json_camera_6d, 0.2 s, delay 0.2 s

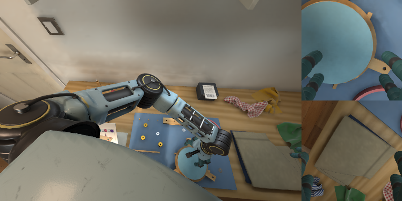R 541 225 362, 0 53 84, -52 -72 46, 112, tips 19 -66 131, 19 66 131, -19 66 131, -19 -66 131. L 219 263 576, -8 55 83, -34 -80 50, 80, tips 19 48 132, 19 -48 132, -19 -50 132, -19 49 132. Base. Head 29 57. Camera 709, 0 -54 -84
{"right": {"position": [0.541, 0.225, 0.362], "rotation": [-0.852, 0.443, -0.279, -0.523, -0.720, 0.456], "gripper": 0.112, "thumb": [0.019, -0.066, 0.131], "index": [0.019, 0.066, 0.131], "middle": [-0.019, 0.066, 0.131], "ring": [-0.019, -0.066, 0.131]}, "left": {"position": [0.219, 0.263, 0.576], "rotation": [-0.936, 0.249, -0.250, -0.344, -0.797, 0.496], "gripper": 0.080, "thumb": [0.019, 0.048, 0.132], "index": [0.019, -0.048, 0.132], "middle": [-0.019, -0.050, 0.132], "ring": [-0.019, 0.049, 0.132]}, "base": [0.000, 0.000, 0.000], "head": [0.500, 1.000]}

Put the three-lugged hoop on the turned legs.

{"right": {"position": [0.541, 0.225, 0.362], "rotation": [-0.852, 0.443, -0.279, -0.523, -0.720, 0.456], "gripper": 0.112, "thumb": [0.019, -0.066, 0.131], "index": [0.019, 0.066, 0.131], "middle": [-0.019, 0.066, 0.131], "ring": [-0.019, -0.066, 0.131]}, "left": {"position": [0.218, 0.253, 0.581], "rotation": [-0.995, -0.028, -0.095, -0.027, -0.844, 0.535], "gripper": 0.075, "thumb": [0.019, 0.045, 0.132], "index": [0.019, -0.045, 0.132], "middle": [-0.019, -0.045, 0.132], "ring": [-0.019, 0.045, 0.132]}, "base": [0.000, 0.000, 0.000], "head": [0.499, 0.998]}
